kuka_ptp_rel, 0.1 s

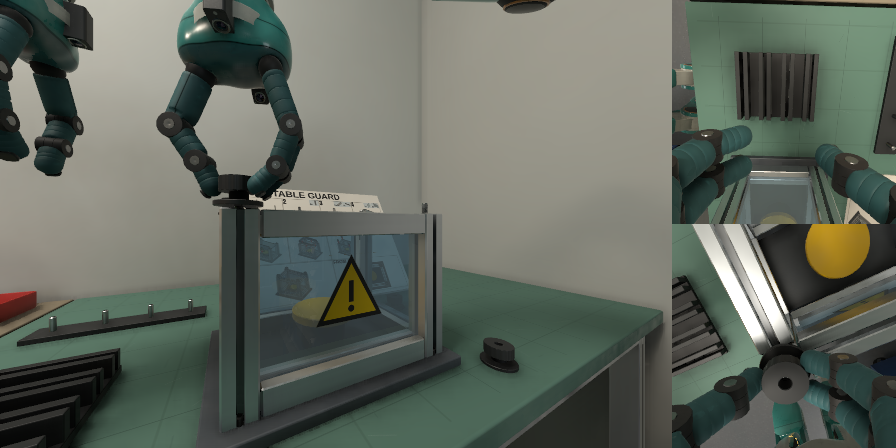R joints 139 48 -85 104 -59 86 7, 395 -3 212, 0 0 -100, -21 -98 0, 23, tips 0 -21 145, 12 19 147, -12 19 146. L joints 136 72 -86 105 -61 95 70, 448 172 237, 0 0 -100, 99 13 0, 43, tips 0 31 145, 12 -30 146, -12 -30 146. Torso joints 419. Base. Head -17 0. Camera 187 -26 174, 96 -30 0, -30 -96 0

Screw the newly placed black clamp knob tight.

R: PTP_REL {A1 1.25, A2 0.09, A3 -2.06, A4 0.26, A5 0.94, A6 -1.49, A7 9.85}
R: GRIP(8.6)
L: PTP_REL {A1 -0.22, A2 -0.05, A3 -0.10, A4 0.09, A5 -0.07, A6 -0.19, A7 0.02}
L: GRIP(43.6)
SET_torso({t1 1.1})
